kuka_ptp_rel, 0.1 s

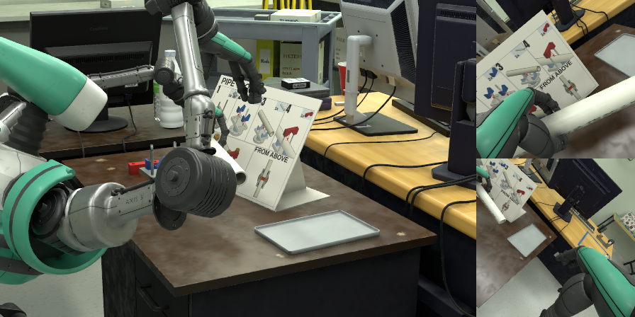R joints 170 66 -76 104 -76 115 -138, 430 -286 384, 0 0 -100, 100 0 0, 96, tips 15 -12 123, 21 106 124, 4 106 125, -13 107 122, -28 104 102. L joints 137 39 -95 79 91 -65 29, 730 139 149, -3 -10 -99, -97 24 1, 35, tips 15 -22 124, 24 -72 125, 6 -72 125, -10 -43 56, -22 -42 51. Torso joints 29. Base. Camera -452 -1378 700, 62 73 -29, 77 -64 0

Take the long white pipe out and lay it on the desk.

R: PTP_REL {A1 0.18, A2 -0.21, A3 0.07, A4 -0.30, A5 -0.01, A6 0.15, A7 -0.06}
L: PTP_REL {A1 -1.62, A2 -0.47, A3 -0.99, A4 0.37, A5 -1.53, A6 2.22, A7 1.23}
L: GRIP(19.9)
SET_torso({t1 -1.1})
